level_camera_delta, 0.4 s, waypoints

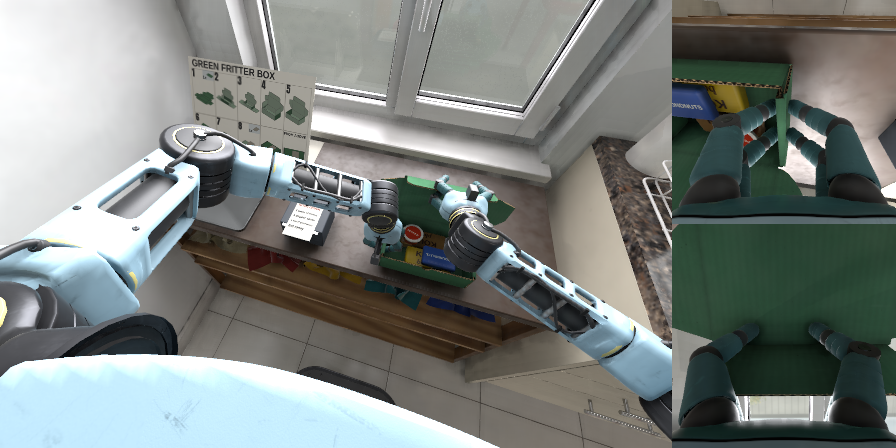R 280 471 409, 27 40 88, -96 0 29, 51, tips 18 -34 131, 19 34 131, -19 34 131, -19 -33 131. L 125 607 351, 20 96 19, -95 14 30, 4, tips 18 10 130, 19 -10 131, -19 -11 131, -19 9 130. Base. Head 17 56. Camera 1407, 0 83 56, 100 0 0

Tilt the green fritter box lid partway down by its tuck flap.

R495508488558499482501t500500500i500500500m500500500r500500500 L500500500500500500496t500487494i500521489m500522489r500480489 B500500500
